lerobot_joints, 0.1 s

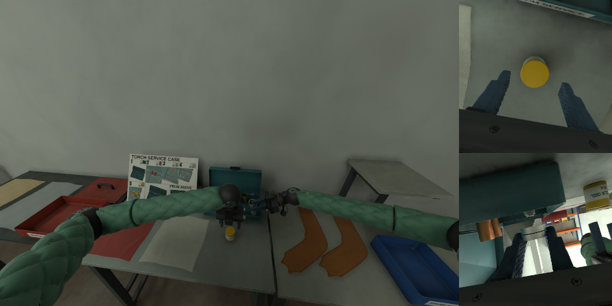R joints 59 58 -85 103 -36 35 -89, 717 -163 73, 9 92 -37, -100 9 0, 29. L joints 61 29 -80 120 58 -97 76, 596 -30 93, 11 -2 -99, -18 -98 0, 65. Torso joints 752. Camera 155 -8 717, 87 -4 -49, -5 -100 0
{"right_j1.pos": 58.8, "right_j2.pos": 57.6, "right_j3.pos": -85.2, "right_j4.pos": 102.8, "right_j5.pos": -35.7, "right_j6.pos": 35.0, "right_j7.pos": -89.0, "right_grip.pos": 27, "left_j1.pos": 60.7, "left_j2.pos": 28.7, "left_j3.pos": -79.7, "left_j4.pos": 119.9, "left_j5.pos": 58.4, "left_j6.pos": -96.8, "left_j7.pos": 75.7, "left_grip.pos": 59, "t1.pos": 751.6}

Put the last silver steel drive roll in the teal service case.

{"right_j1.pos": 58.2, "right_j2.pos": 57.5, "right_j3.pos": -85.0, "right_j4.pos": 102.5, "right_j5.pos": -35.6, "right_j6.pos": 34.9, "right_j7.pos": -89.5, "right_grip.pos": 0, "left_j1.pos": 60.7, "left_j2.pos": 28.7, "left_j3.pos": -79.7, "left_j4.pos": 120.0, "left_j5.pos": 58.4, "left_j6.pos": -96.8, "left_j7.pos": 75.7, "left_grip.pos": 59, "t1.pos": 751.7}
